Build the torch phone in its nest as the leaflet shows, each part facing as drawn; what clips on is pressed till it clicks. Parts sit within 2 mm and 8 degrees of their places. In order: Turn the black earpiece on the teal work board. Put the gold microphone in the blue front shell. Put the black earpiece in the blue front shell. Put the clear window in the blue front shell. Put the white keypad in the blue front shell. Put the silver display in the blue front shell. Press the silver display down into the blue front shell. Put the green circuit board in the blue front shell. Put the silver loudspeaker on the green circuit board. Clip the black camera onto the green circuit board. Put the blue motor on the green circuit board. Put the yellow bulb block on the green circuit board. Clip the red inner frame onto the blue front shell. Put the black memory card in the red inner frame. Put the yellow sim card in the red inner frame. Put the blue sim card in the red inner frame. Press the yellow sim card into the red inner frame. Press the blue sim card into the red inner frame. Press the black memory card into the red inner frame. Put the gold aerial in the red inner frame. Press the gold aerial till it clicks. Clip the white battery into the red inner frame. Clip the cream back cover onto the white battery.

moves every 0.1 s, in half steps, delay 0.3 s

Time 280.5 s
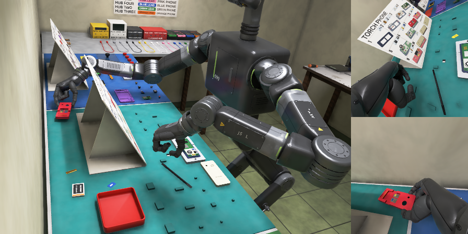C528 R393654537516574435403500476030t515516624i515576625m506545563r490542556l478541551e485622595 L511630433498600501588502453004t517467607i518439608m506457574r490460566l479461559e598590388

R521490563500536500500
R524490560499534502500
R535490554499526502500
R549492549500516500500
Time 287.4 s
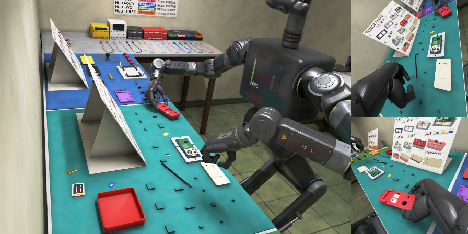C528 R501656558553570453433501426030t515516624i515576625m506545563r490542556l478541551e562620626 L547630425498600501588502453004t517467607i518439608m506457574r490460566l479461559e634590379

hold
hold
hold
R500500500
R500502500
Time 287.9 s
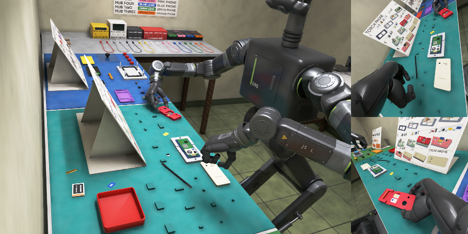C528 R502657557555571455435501424030t515516624i515576625m506545563r490542556l478541551e561621626 L547630425498600501588502453004t517467607i518439608m506457574r490460566l479461559e634590379

R498504499
R499504497
R499504497
R500498500
hold
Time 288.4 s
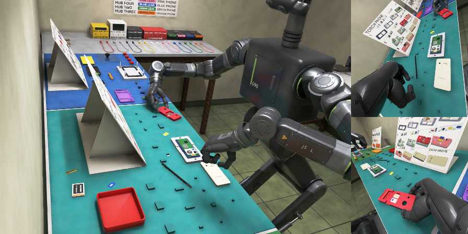C528 R502658557555571455435501424030t515516624i515576625m506545563r490542556l478541551e561621626 L547630425498600501588502453004t517467607i518439608m506457574r490460566l479461559e634590379

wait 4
Rt502520497i502480496r500501500
Rt501510499i501490499
Rt500499500i500501500r500499500
R501498498r500499500
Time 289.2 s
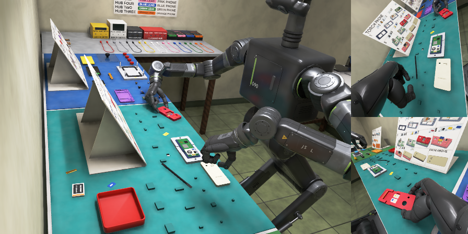C528 R501658557555571455435501424030t515516624i515576625m506545563r490542556l478541551e561621626 L547630425498600501588502453004t517467607i518439608m506457574r490460566l479461559e634590379

Rt500499500i500502500
Rt500498500i500502500
Rt500497500i500503500
Rt500492500i500509500m500499505r500499502l501498502
Rt500492500m500499506r500499506l500498505
Rt500494500m500500506r500499505l500499504
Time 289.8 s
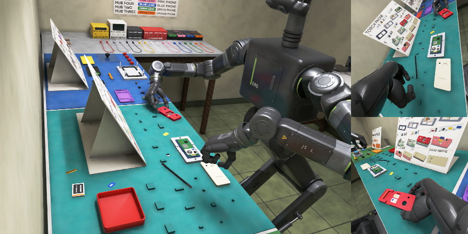C528 R502658557555571455435501424034t515514624i515579626m506545563r490542556l478541551e561621626 L547630425498600501588502453004t517467607i518439608m506457574r490460566l479461559e634590379

Rm500500506l500499503
R500496500m500499505r500500502l500501503
R500492500m500499504r500500502
R502488496504500506500r500500502l500501503
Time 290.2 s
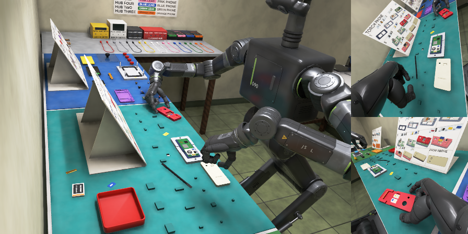C528 R502658557555571455435501424045t515506624i515588626m506544568r490540561l478539555e561621626 L547630425498600501588502453004t517467607i518439608m506457574r490460566l479461559e634590379

R506488492513502514500m500500501r500500502
R511488489519502521500r500500502
R513488490522502525500r500500502l501499501
R511490489522502525500
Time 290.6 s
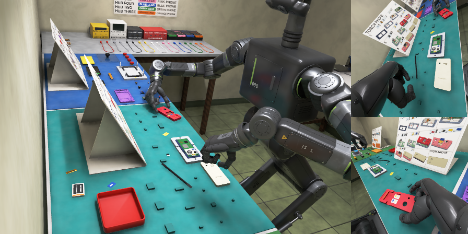C528 R502657556553573456435501424046t515505624i515588626m506543573r490540563l478540558e562620626 L547630425498600501588502453004t517467607i518439608m506457574r490460566l479461559e634590379

R509492489522502525500
R511492489522502525500
R511492489520504524500
R512492488520504524500
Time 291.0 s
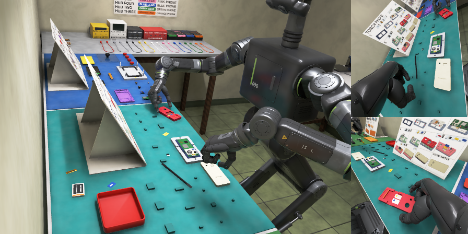C528 R503656556539586468434502425046t515505624i515588626m506543574r490540566l479539560e565617630 L547630425498600501588502453004t517467607i518439608m506457574r490460566l479461559e634590379

R512492488520502524500
R512492488522502525500
R512492488522502525500
R512492488522502525500
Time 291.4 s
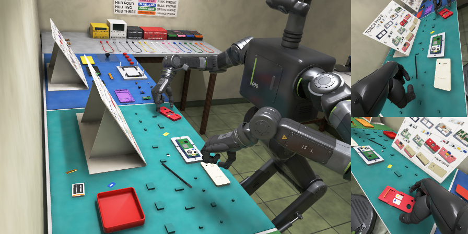C528 R503655555523595480432501427046t515505624i515588626m506543574r490540566l479539560e569614632 L547630425498600501588502453004t517467607i518439608m506457574r490460566l479461559e634590379

R512492488520502524500
R508494491516502518500
hold
R498498499503500503500
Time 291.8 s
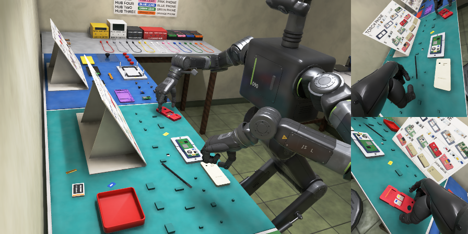C528 R504654554506600495430501428046t515505624i515588626m506543574r490540566l479539560e570612633 L547630425498600501588502453004t517467607i518439608m506457574r490460566l479461559e634590379

hold
hold
hold
Rt500498500i502504500m499500505
